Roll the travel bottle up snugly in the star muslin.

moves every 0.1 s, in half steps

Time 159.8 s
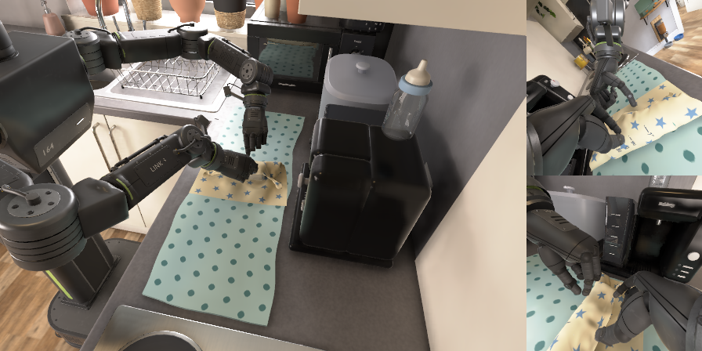C544 R489638401509584554598501481036t512506605i512573606m505537563r492533556l482533550e424590316 L492635414497599487499513599000t513467604i514454605m505464562r492466555l482468550e446594498

Lt499496500i500505500
Lt500498499i500503499
Lt500491497i501509497m500500499r500500499l500499499
Lt502485494i503515494m500500497r500500497l501500498
L498500498t502482493i503518492l501500498
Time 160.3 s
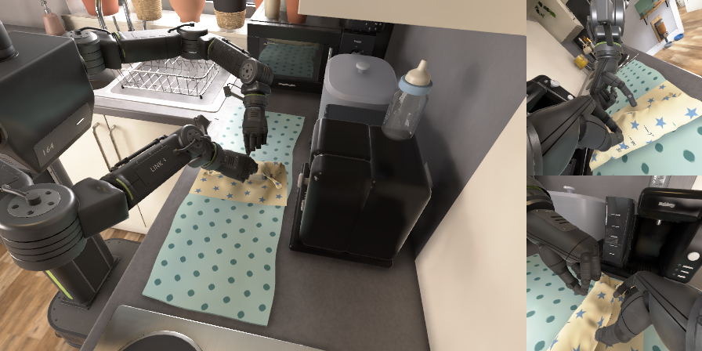C544 R489638401509584554598501481036t512506605i512573606m505537563r492533556l482533550e424590316 L492635414497599487499513599000t512465604i514457605m505464561r492466554l482467549e446594498

L498502498m500500497r500500498l501500498
L498504498t503483493m500500497r500500498l500500498
L496506498t503483493i503517492r500500498l500500498
R498498500 L496508498m500500497r500500498l500500498
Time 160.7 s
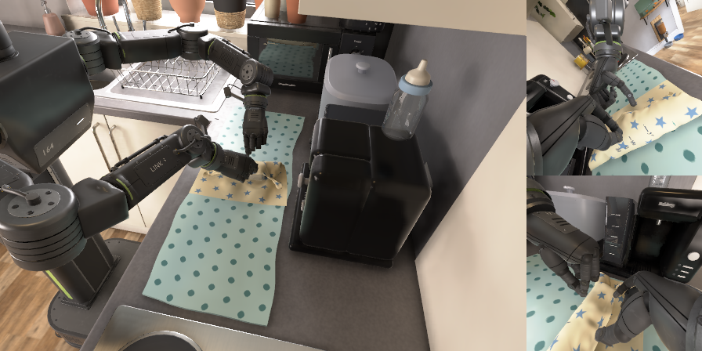C544 R489638401509584554598501481036t512506605i512573606m505537563r492533556l482533550e424590316 L493635414497599487499513599000t511464604i515458605m505464557r492466551l483467546e446594498

R498496504 L496510496r500500498l500500498
R498496506 L498510496m500500497r500500498
R500496508 L498510496r500499498l500499499
R500498510 L498508496m500499498l500499499
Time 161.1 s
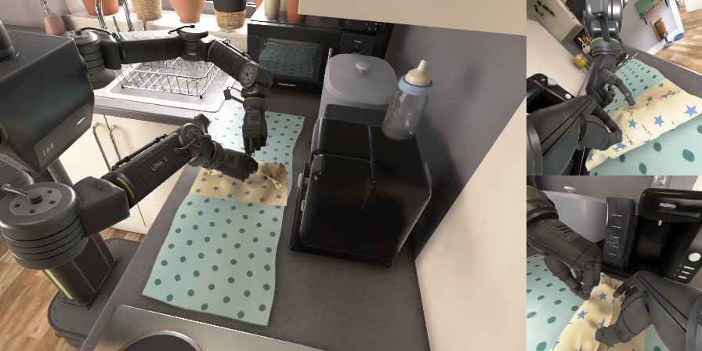C544 R489638401509584554598501481036t512506605i512573606m505537563r492533556l482533550e424590317 L492637414497599487499513599000t511464604i514458605m505464554r492466549l482467544e446595497

R500500510 L498508496r500499499l500499499
R500502510 Lm500499499r500499499l500499499
R498504508
R498506506 Lr500499499l500499499
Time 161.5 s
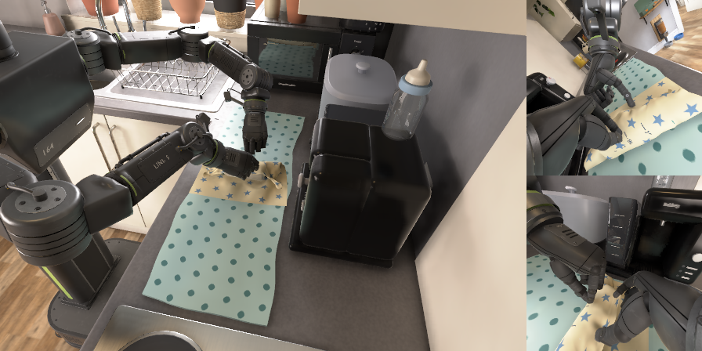C544 R489638403509584554598501481036t512506605i512573606m505537563r492533556l482533550e425591318 L492638414498599487499513599000t510464604i514458605m505462553r492465548l482465543e446595497

R498508504
R500508502
R498508500
R498508500t501505500i501495500m500500499r500500499
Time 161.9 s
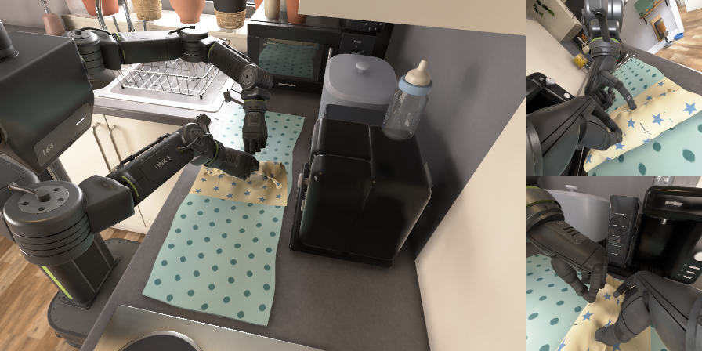C544 R489639404510584554598501481037t512506605i512573606m505537563r492533556l482533550e425591319 L492638413498599487499513599000t510464604i514458605m505462553r492464547l482465542e446596497

R496510498t501512499i501488499m500500497r500500498l500500498
R496510496t501518498i501481498r500500497
R496512496m500500497l501500498
R494512496m500500497r500500498l501500498
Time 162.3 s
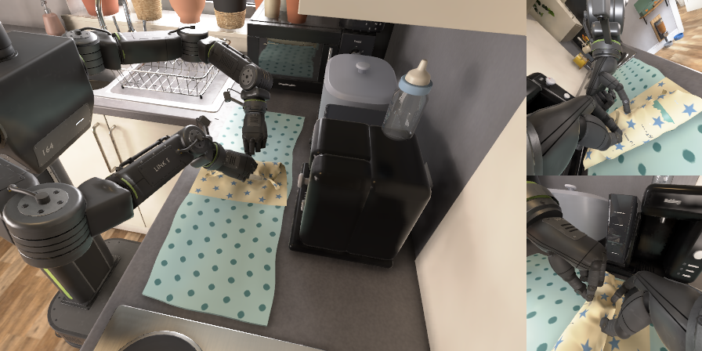C544 R489640403510584554598501481013t513522603i513557604m505537559r492533553l482533548e425592318 L492638413497599487499513599000t510464604i514459605m505462553r492464547l482465542e446596497

R494510496r500500498e500500500
R494510496i500500501m500500497r500500498l500500498
R496510496t499499501
R498510496i499502501m500500499r500501499l500501499
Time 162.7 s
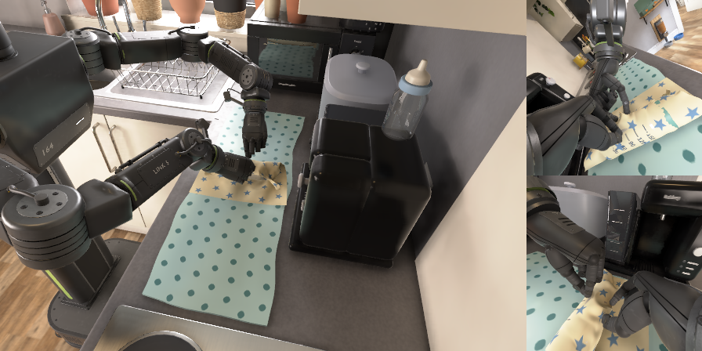C544 R489641402510584554598501481008t513524603i514554604m505537556r492533551l482533546e424592318 L492638413498599487499513599000t510464604i514459605m505462553r492464547l482465542e446595497

R498510496m500500501r500501500
R500510496m500500503r500501501l500500501
R498510496i500501501r500500502l500499502
R498510498i500501501m500500503l500499502
